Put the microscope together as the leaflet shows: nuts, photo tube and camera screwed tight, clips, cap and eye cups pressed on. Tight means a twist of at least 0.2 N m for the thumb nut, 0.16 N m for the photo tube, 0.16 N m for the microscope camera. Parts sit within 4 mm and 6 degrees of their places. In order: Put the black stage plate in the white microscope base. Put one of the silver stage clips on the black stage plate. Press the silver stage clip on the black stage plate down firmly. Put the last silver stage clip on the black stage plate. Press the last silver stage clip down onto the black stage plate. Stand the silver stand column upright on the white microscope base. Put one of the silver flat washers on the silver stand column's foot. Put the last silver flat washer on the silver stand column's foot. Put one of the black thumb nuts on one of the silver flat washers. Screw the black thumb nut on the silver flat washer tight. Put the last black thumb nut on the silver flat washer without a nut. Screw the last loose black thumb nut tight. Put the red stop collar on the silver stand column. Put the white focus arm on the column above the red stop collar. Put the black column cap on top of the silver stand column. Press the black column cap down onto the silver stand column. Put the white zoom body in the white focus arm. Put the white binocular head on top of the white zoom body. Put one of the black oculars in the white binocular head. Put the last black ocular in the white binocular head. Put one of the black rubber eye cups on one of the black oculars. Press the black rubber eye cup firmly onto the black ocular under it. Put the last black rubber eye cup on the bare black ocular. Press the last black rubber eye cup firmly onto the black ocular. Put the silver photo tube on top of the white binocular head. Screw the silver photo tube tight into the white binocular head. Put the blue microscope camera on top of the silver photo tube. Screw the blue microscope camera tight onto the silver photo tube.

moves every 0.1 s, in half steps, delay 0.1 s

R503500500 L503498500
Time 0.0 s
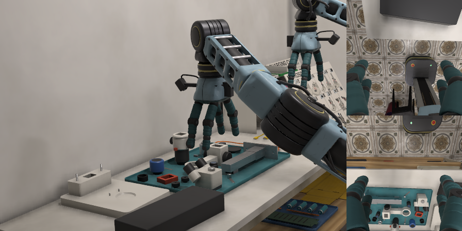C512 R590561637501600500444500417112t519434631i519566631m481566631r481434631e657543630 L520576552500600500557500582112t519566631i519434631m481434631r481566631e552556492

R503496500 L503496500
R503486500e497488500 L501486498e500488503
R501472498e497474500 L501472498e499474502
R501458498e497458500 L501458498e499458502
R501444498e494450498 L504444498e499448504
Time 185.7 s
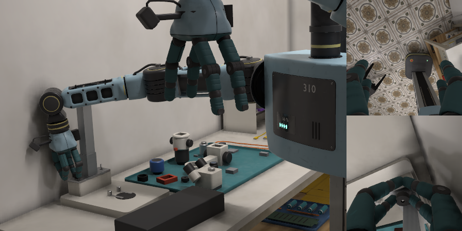C512 R421621638512599506449501586000t518493627i519503626m481514630r481480630e491557634 L509535443500600500454500589112t519566631i519434631m481434631r481566631e578514442

R500496496t500507497
hold
Rt500506497i500490494r500524489
hold
R501496493500496500500t500504498i500492496m500478489r500522491
R502496490502488499500t500496501i500503501m500490496r500512496
R504494487502462499500t500487504i500516505m500504500r500501500
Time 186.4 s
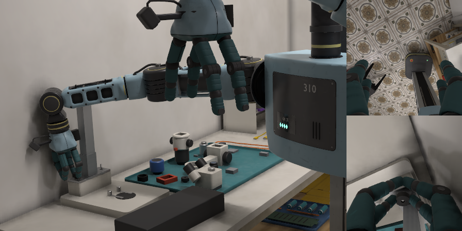C512 R421621638511599507449500586000t518492627i519503626m481515630r481480630e491557634 L509535443500600500454500589112t519566631i519434631m481434631r481566631e578514442

R511494481500422500500t500485504i500520505m500509501r500496501
R515494481500388500500m500509500r500495501
R522498487500368500500m500507500r500495501
R527498491500362500500m500502500r500498500
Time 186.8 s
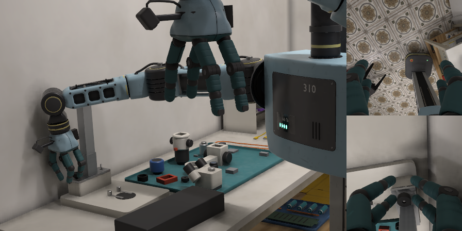C512 R422621636509599511422500563026t518478631i519520630m481522631r481478631e493557637 L509535442500600500454500589112t519566631i519434631m481434631r481566631e578514442

R528498497500362500500
R523498497500386500500
R517498498499428498500
R508498498
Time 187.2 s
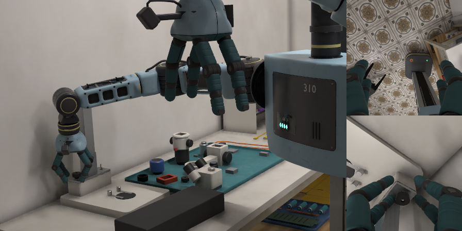C512 R425621635498599514400499491031t518476631i519523631m481525631r481476631e501556646 L510535443500600500454500589112t519566631i519434631m481434631r481566631e578514442

hold
hold
hold
R504498503500504500500t500505500i500495500m500494500r500505500
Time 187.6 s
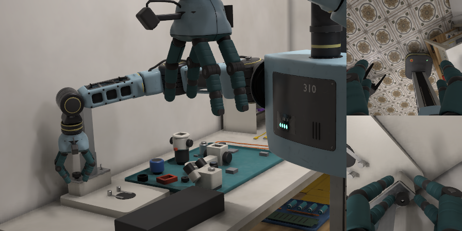C512 R426621634497599513403500476031t518476631i519523631m481524631r481476631e502556647 L509535443500600500454500589112t519566631i519434631m481434631r481566631e578514442

R504498504500508500500i500491500m500490500r500510500
R504498503500514500500t500505500i500496500m500495500r500504500
R501498502500524500500t500505500i500496500m500495500r500498500
R491500500500556500500t500503499i500497499m500495498r500505498
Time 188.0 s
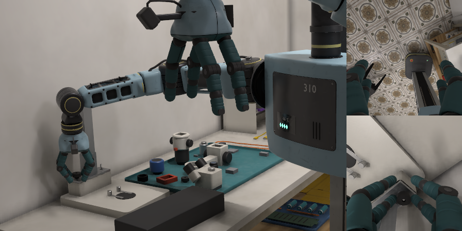C512 R426621635498599513402500480021t518481631i519518631m481519631r481480631e502556647 L510535443500600500454500589112t519566631i519434631m481434631r481566631e578514442

R486500503501592502500t500510496i500484494m500482493r500519493
R482498504501620502500t500517491i500473486m500470485r500531485e458504456
R481498507501630502500t500519490i500471483m500466481r500536481e458500452
R480498510501634502500t500511494i500482489m500468482r500534482
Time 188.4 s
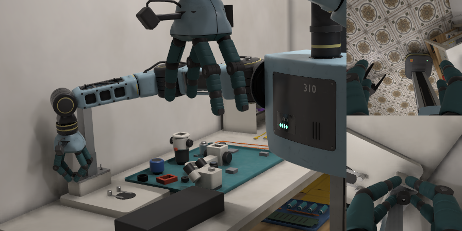C512 R424621636504599513403500524000t518492627i519505626m481516630r481481631e498557643 L509535443500600500454500589112t519566631i519434631m481434631r481566631e578514442

R484498513501628502500t500509496i500486492m500470484r500531484
R489498510501592502500t500508496i500487493m500472485r500530485
R496498504t500507497i500488494m500473486r500529486
Ri500489494m500474487r500528487
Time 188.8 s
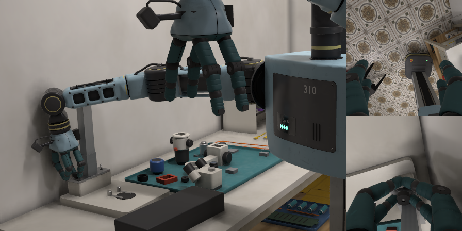C512 R422621638511599507443501582000t518492627i519503625m481515630r481481631e492557635 L509535443500600500454500589112t519566631i519434631m481434631r481566631e578514442

Rt500506497i500490494m500475487r500527487
Rt500506497m500476488r500527488
Ri500491495r500526488
R500498496501494502500t500504498i500494496m500479490r500523490
R498496492501488502500t500496501i500504501m500490495r500513495
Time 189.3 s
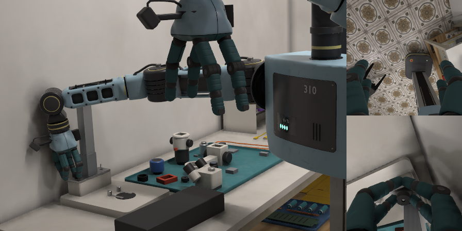C512 R422621638512599507449500586000t518492627i519503626m481516630r481481631e491558634 L510535443500600500454500589112t519566631i519434631m481434631r481566631e578514442

R501496488499462503500t500487504i500516505m500503500r500500499
R505496484498422501500t500485504i500520506m500508501r500495501
R514496484500388500500i500517504m500508500r500494500
R522496487500368500500r500495501
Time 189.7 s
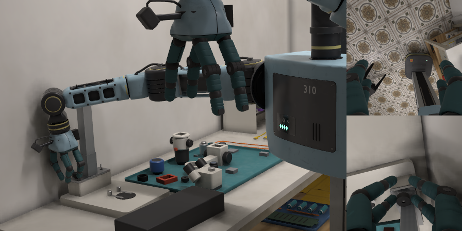C512 R421621636509599510428500570023t518479631i519518630m481521631r481479631e492557636 L509535443500600500454500589112t519566631i519434631m481434631r481566631e578514442

R527496491500362500500m500502500r500498500
R527496496500360500500
R521498498500386500500
R513498500499428498500
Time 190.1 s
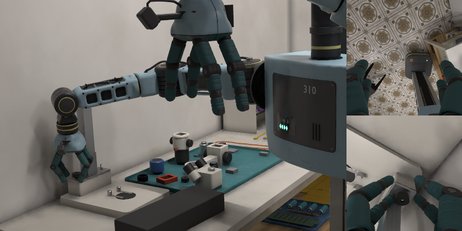C512 R425621635499599514400499498032t518476631i519524631m481524631r481476631e499557644 L510535443500600500454500589112t519566631i519434631m481434631r481566631e578514442

R506498499499468498500
hold
hold
Rr500501500
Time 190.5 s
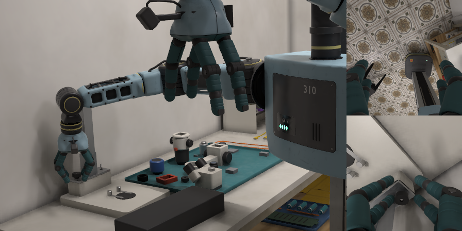C512 R426621635497599513403500476032t518476631i519524631m481524631r481475631e502556647 L509535443500600500454500589112t519566631i519434631m481434631r481566631e578514442

R504498500t500505500i500494500m500494500r500506500
R507500501500504500500i500490500m500490500r500511500
R508502503502508499500t500505500i500495500m500495500r500500499
R505502502502514499500t500505500i500495500m500495500r500498500
R501500502500524500500t500501500i500499500m500498500r500503499
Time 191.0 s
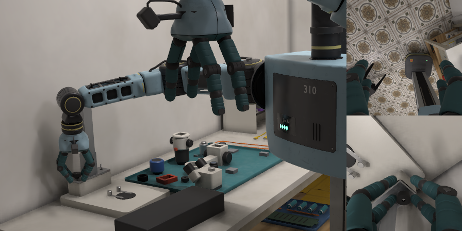C512 R426621635497599513402500479020t518481631i519517631m481518631r481479631e502556647 L510535443500600500454500589112t519566631i519434631m481434631r481566631e578514442

R494498501500556500500t500507497i500489496m500487496r500515496e482496482
R487498502500592500500t500514493i500477489m500475488r500528489
R482496504501620502500t500520489i500469481m500465480r500535481
R481496507501632502500t500514493i500478487m500467481r500533482
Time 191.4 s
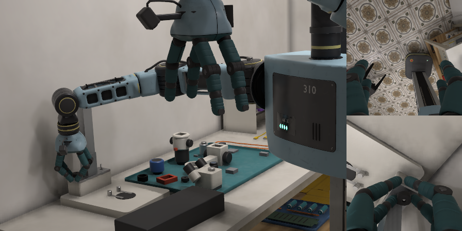C512 R425621635502599513401501514000t518492627i519504626m481517631r481482631e499556644 L509535443500600500454500589112t519566631i519434631m481434631r481566631e578514442

R483496511501634502500t500509496i500486491m500469483r500531484
R487496513501626502500t500508497i500487493m500471485r500530485
R492496511501590502500i500488493m500472485r500529485
R496498506501550502500t500507497i500488494m500473486r500528486
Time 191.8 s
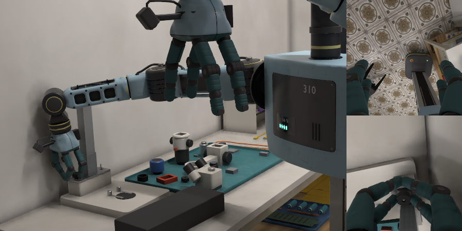C512 R422621637511599508437501578000t518492627i519503625m481516631r481482631e493558637 L509535443500600500454500589112t519566631i519434631m481434631r481566631e578514442

Ri500489494m500474487r500527487
Rt500506497i500490495m500475488r500526488
Rt500505498i500491495m500476489r500525489
Ri500492495m500477489r500524489
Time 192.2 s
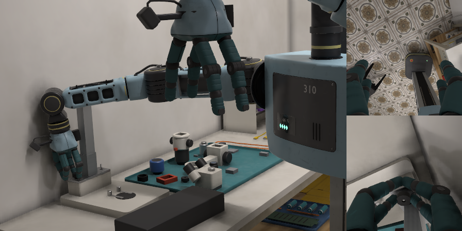C512 R422621638511599506449500586000t518492627i519503626m481517631r481482631e492558635 L510535443500600500454500589112t519566631i519434631m481434631r481566631e578514442

R502496499502494499500t500503499i500494497m500479491r500522491
R502496495502488499500t500496501i500504501m500490495r500511495
R504496491503462501500t500488503i500516504m500503499r500499499
R511496486503422501500t500485503i500520505m500507500r500495500e517488525
R517496485501388502500m500508501r500494501
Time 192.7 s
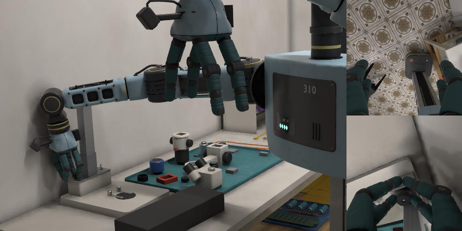C512 R422621638511599508443500582004t518487629i519507627m481517630r481481631e492558635 L509535443500600500454500589112t519566631i519434631m481434631r481566631e578514442

R522498487500370500500m500506501
R526498489499364498500m500503500r500498500
R526498494501362497500
R522498495501386497500
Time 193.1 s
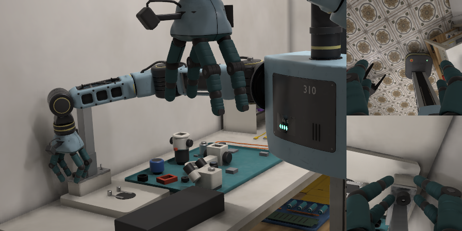C512 R424621635503599514404499528031t518476631i519523631m481524631r481475631e498556643 L509535443500600500454500589112t519566631i519434631m481434631r481566631e578514442

R514498497500428500500m500499500
hold
hold
hold
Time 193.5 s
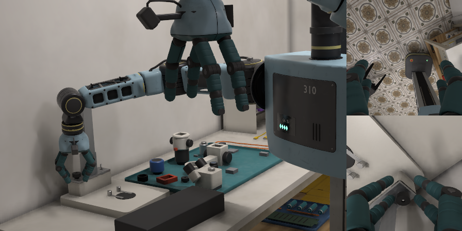C512 R426621635496599514403499477032t518476631i519523631m481524631r481476631e502556647 L509535443500600500454500589112t519566631i519434631m481434631r481566631e578514442

hold
R503500501501504497500t500505500i500495500m500495500r500506500
R503500501500506496500t500510500m500490500r500510500
R503500501501512497500i500495500m500496500r500507500
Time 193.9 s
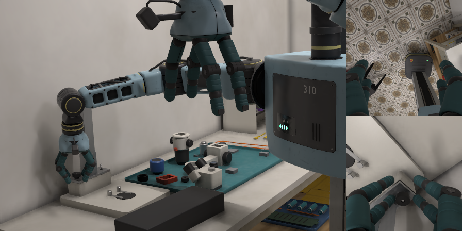C512 R426621635497599514403500478027t518478631i519522631m481522631r481478631e502556647 L509535443500600500454500589112t519566631i519434631m481434631r481566631e578514442

R500498500499524498500t500504500i500495500m500496500r500499500
R493498499500558500500t500502500i500495500m500501500
R487500500500594500500t500502500i500496499m500494499r500507498
R482500505501620502500t500508497i500488495m500485494r500517494e461500457
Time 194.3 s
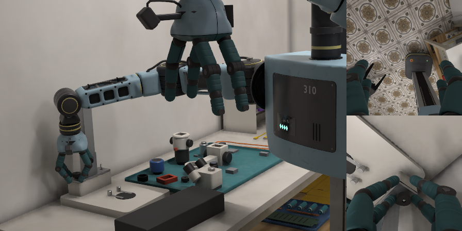C512 R425621635501599513400501498014t518485631i519516631m481519631r481479631e500556646 L509535443500600500454500589112t519566631i519434631m481434631r481566631e578514442

R481498507501630502500t500515493i500479489m500475488r500527488
R483496511501634502500t500514493i500479489m500473487r500528487
R487498513501626502500t500507496i500488494m500476489r500525489
R492498511501590502500t500504498i500492496m500479490r500523490
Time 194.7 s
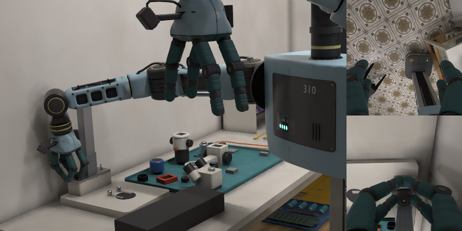C512 R422621637510599509425501566000t518494627i519505626m481516630r481482631e494557638 L509535443500600500454500589112t519566631i519434631m481434631r481566631e578514442

R498496505501550502500t500503499i500494498m500480492r500521492
Ri500495498m500481492r500520492
Rt500503499
Rt500503499i500496498m500482493r500518493
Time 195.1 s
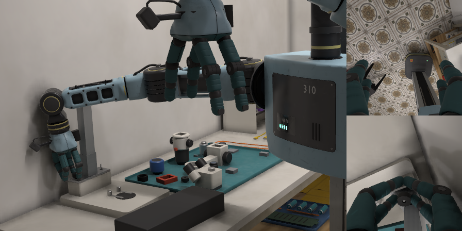C512 R422621638512599506449501586000t518493628i519505627m481517631r481482631e492558635 L509535443500600500454500589112t519566631i519434631m481434631r481566631e578514442

Rt500502499i500497498m500483493r500517493
Rt500501500i500498499m500484494r500516494
Rm500485494
Ri500498499
Rr500515494
Ri500499500m500486495r500515495
Rt500501500r500514495
hold
Rt500500499i500499499m500487495
Rt500494502i500508503m500497500r500504500
R501496497500496500500t500484503i500518504m500507500r500493500
R500496496502490499500m500508500r500493500
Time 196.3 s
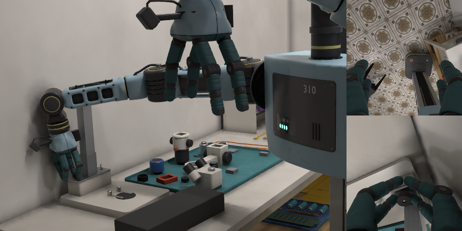C512 R422621638511599506449501586004t518489629i519510628m481518631r481481631e492558635 L509535443500600500454500589112t519566631i519434631m481434631r481566631e578514442

R503496492502464499500t500490501m500508500r500493500
R510498488503424501500m500503500r500497500
R516496487501390502500i500502500r500499500
R523496488500370500500m500499500r500501500
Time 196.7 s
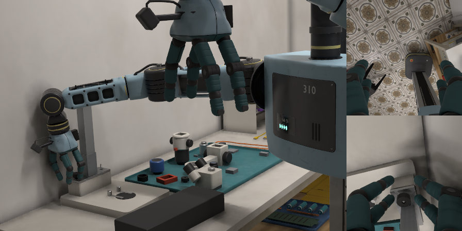C512 R422621636509599510428500569031t518476631i519524631m481525631r481475631e492557636 L509535443500600500454500589112t519566631i519434631m481434631r481566631e578514442

R527496491499364498500
R528496493499362498500
R522498495499386498500
R515498499500428500500
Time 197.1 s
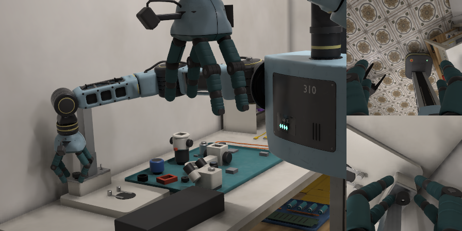C512 R425621635500599514400500499032t518476631i519524631m481524631r481476631e499557644 L509535443500600500454500589112t519566631i519434631m481434631r481566631e578514442

hold
hold
hold
hold
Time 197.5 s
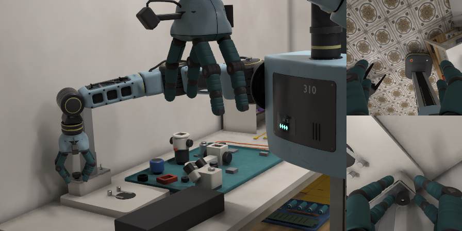C512 R426621635497599514403500477032t518476631i519524631m481524631r481476631e502556647 L509535443500600500454500589112t519566631i519434631m481434631r481566631e578514442

R504498498500504500500t500505500i500495500m500495500r500505500
R506498499499506498500
R504498500499512498500t500505500i500495500m500495500r500505500
R500498500500524500500t500505500i500495500m500495500r500500499
R492498497500558500500t500505500i500495500m500495500r500499500e478496479
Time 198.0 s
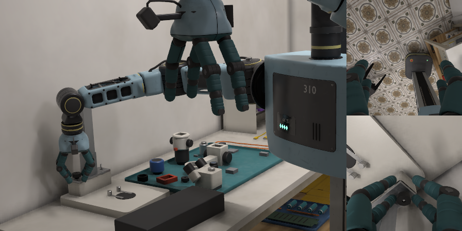C512 R426621635498599513402500480023t518481631i519520631m481520631r481479631e502556647 L509535443500600500454500589112t519566631i519434631m481434631r481566631e578514442

R486498498500594500500t500501499i500499499m500498499r500503499
R481496503500620500500t500505498i500491497m500489496r500513497
R481496507501630502500t500511495i500482492m500479491r500522492
R483498511501632502500t500517492i500473486m500470485r500530485
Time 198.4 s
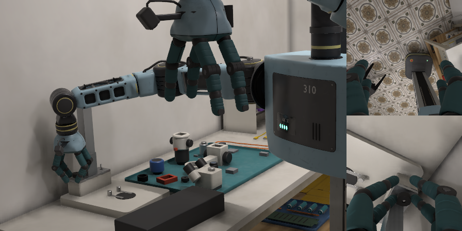C512 R424621635504599513403501524014t518485630i519515630m481518631r481481631e497556642 L509535443500600500454500589112t519566631i519434631m481434631r481566631e578514442

R487498513501626502500t500514493m500470484r500530484
R494498510501592502500t500508496i500488493m500473486r500527486
Rt500506497i500491495m500476488r500525488
Rt500505498i500492496m500477489r500523490
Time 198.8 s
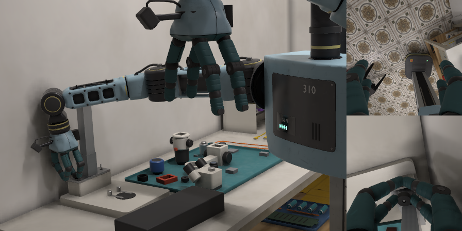C512 R422621637511599507442501581000t518493627i519504626m481517631r481483630e492558635 L509535443500600500454500589112t519566631i519434631m481434631r481566631e578514442

Rt500504498i500493496m500478490r500522490
Rm500478490r500521491
Rt500504498i500494496m500479490r500520491
R502496499500496500500t500502499i500496498m500481492r500518493
R503496501502490499500t500495501i500505502m500491496r500508497
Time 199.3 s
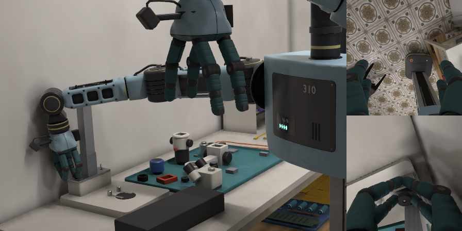C512 R421621637511599506449500586000t518492627i519504626m481517631r481483630e492558635 L509535443500600500454500589112t519566631i519434631m481434631r481566631e578514442

R504496498502464499500t500487503i500516504m500502499r500497500
R510498493503424501500t500485503i500519505m500507500r500494500
R517498489500390500500m500507501r500494501e525486537
R523498488500370500500m500506501r500495500e533488544
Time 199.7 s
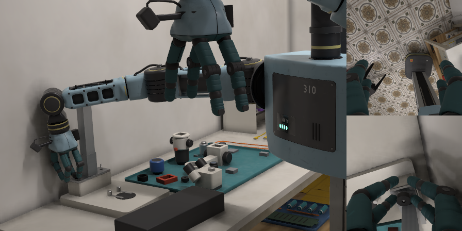C512 R421621637510599509434500575018t518481630i519516629m481519630r481479631e492558636 L509535443500600500454500589112t519566631i519434631m481434631r481566631e578514442

R527498491499364498500m500502500
R526500494499362498500r500499500
R521498496500386500500r500501500
R514498497500428500500
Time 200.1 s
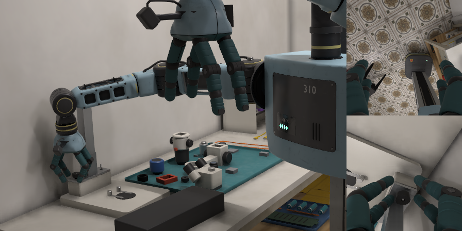C512 R425621636501599514400500509031t518476631i519523631m481524631r481475631e499556644 L509535443500600500454500589112t519566631i519434631m481434631r481566631e578514442

hold
R504498500
hold
hold
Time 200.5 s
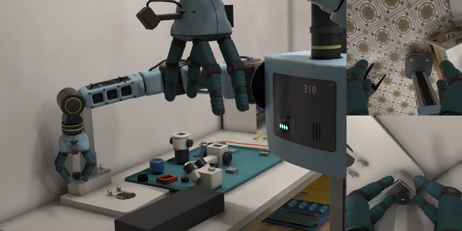C512 R426621635496599514403500477031t518476631i519523631m481524631r481476631e502556647 L509535443500600500454500589112t519566631i519434631m481434631r481566631e578514442

R502498499500500500500
hold
Rt500510500i500495500m500490500r500510500
R504498498500502500500
R504498498500508500500t500504500i500495500m500496500r500502500
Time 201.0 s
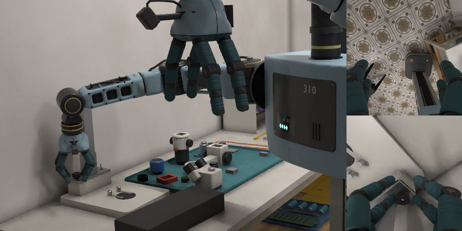C512 R426621635497599514403500477025t518481631i519522631m481520631r481478631e502556647 L509535443500600500454500589112t519566631i519434631m481434631r481566631e578514442

R501498497500514500500t500503500i500495500r500499499
R496500497500540500500i500495500
R488500499500576500500t500505498i500493497m500490497r500512496
R485498501500608500500t500511495i500482492m500479491r500524491
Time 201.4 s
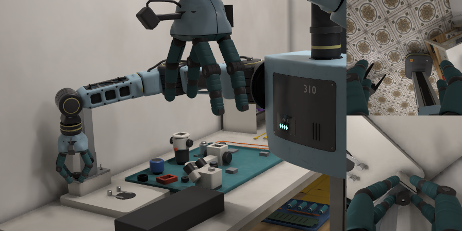C512 R426621635499599514400500491014t518486631i519516631m481519631r481478631e501556646 L509535443500600500454500589112t519566631i519434631m481434631r481566631e578514442

R482498505500626500500t500517491i500474485m500469484r500534484
R481496507500632500500t500514493e458504447
R483496511501634502500t500508496i500487493m500473486r500530486e461500450
R487496511501610502500t500507497i500489494m500474487r500528487
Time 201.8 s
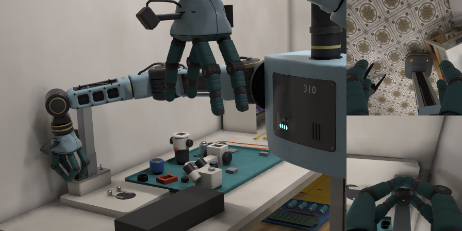C512 R423621636509599510419501558000t518494627i519504626m481516630r481482631e495557639 L509535443500600500454500589112t519566631i519434631m481434631r481566631e578514442

R492496506501570502500t500506497i500490495m500476488r500527488
Ri500491495m500477489r500526488
Rt500505498i500492496m500477490r500525489
R501496497m500478490r500524489
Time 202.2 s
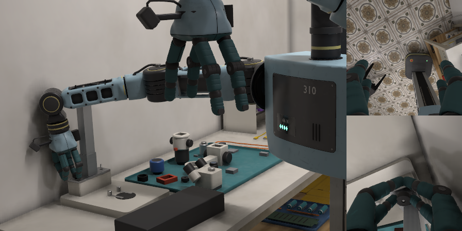C512 R421621638512599506449501586000t518493627i519505626m481516630r481482631e491557634 L509535443500600500454500589112t519566631i519434631m481434631r481566631e578514442

Rr500524490
Rt500504498i500493496m500479490r500523490
R500496496501492502500t500499500i500499499m500485494r500517493
R501496493504478503500t500490502i500510503m500498498r500504498
R505496488502442504500t500484504i500518505m500507500r500496500
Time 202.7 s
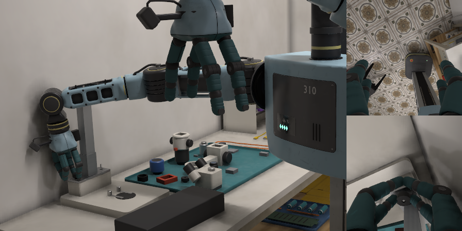C512 R421621638512599507448500586000t518493627i519505626m481516631r481481631e491557634 L509535443500600500454500589112t519566631i519434631m481434631r481566631e578514442

R511496486501404502500t500486503i500518504m500508500r500495500
R520498486500376500500i500512503m500507501r500495501
R525498487500364500500m500504501r500497500
R528498493500362500500m500501500r500499500
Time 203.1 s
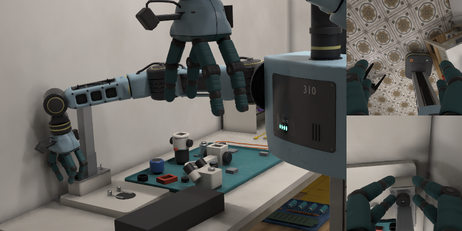C512 R422621636506599512416499555029t518477631i519522631m481523631r481477631e495557639 L509535442500600500454500589112t519566631i519434631m481434631r481566631e578514442

R526498498500368500500i500501500
R518498500501406497500
R512500501
R506500499499482498500
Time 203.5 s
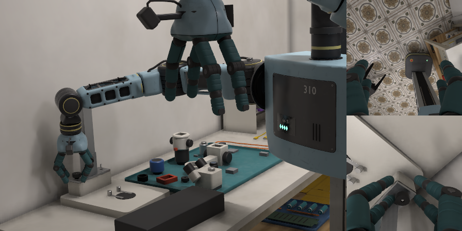C512 R426621635497599513401499484032t518476631i519524631m481524631r481476631e502556647 L510535443500600500454500589112t519566631i519434631m481434631r481566631e578514442

hold
hold
R502496499
hold
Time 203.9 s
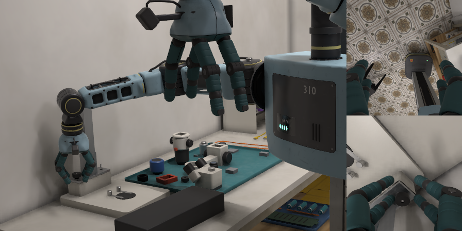C512 R426621635496599513403499476032t518476631i519524631m481524631r481476631e502556647 L509535443500600500454500589112t519566631i519434631m481434631r481566631e578514442

hold
R504496500503504501500t500510500i500495500m500490500r500510500
R507494501503508501500
R504492500502514499500t500504500i500495500m500496500r500502500
R500494500500524500500t500503500i500495500r500498499
